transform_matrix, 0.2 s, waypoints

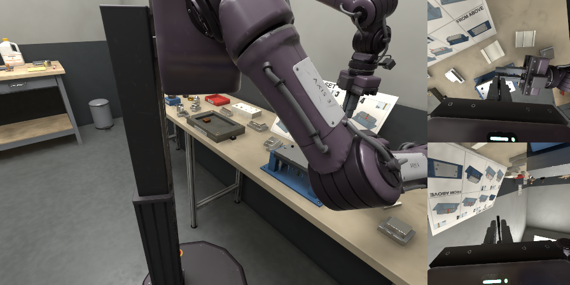R 499 -22 192, 2 100 1, -100 2 0, 10. L 498 -21 252, 0 0 -100, -2 -100 0, 5. Base. Camera -7 -592 510, 13 86 -49, 99 -15 1
right matrix: -0.002 -1.000 0.019 0.499 0.007 0.019 1.000 -0.022 -1.000 0.002 0.007 0.192; gripper: 0.010
left matrix: 1.000 -0.023 -0.003 0.498 -0.023 -1.000 0.001 -0.021 -0.003 -0.001 -1.000 0.252; gripper: 0.005
base: 0.000 0.000 0.000

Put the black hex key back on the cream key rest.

right matrix: -0.001 -1.000 0.019 0.499 0.006 0.019 1.000 -0.022 -1.000 0.001 0.006 0.192; gripper: 0.000
left matrix: 1.000 -0.023 -0.003 0.498 -0.023 -1.000 0.001 -0.020 -0.003 -0.001 -1.000 0.251; gripper: 0.026
